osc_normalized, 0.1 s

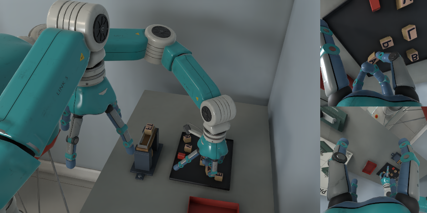R 349 66 323, 0 0 -100, 0 100 0, 126, tips 0 -73 123, 72 0 123, 0 72 123, -72 0 123. L 498 362 24, -1 0 -100, -52 85 0, 18, tips 0 15 123, 99 0 106, 0 -16 123, 17 0 87. Camera 644 -274 704, -35 73 -58, 90 44 0

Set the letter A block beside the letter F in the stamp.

[0.000, 0.000, 0.000, 0.000, 0.000, 0.000, -1.00, 0.000, 0.000, 0.000, 0.000, 0.000, 0.000, 0.000, 0.000, 0.000, 0.000, 0.000, 0.000, -0.001, -0.002, 0.066, 0.000, 0.000, 0.000, 0.95, 0.000, 0.000, 0.000, 0.000, 0.000, 0.000, 0.000, 0.000, 0.000, 0.000, 0.000, 0.000]
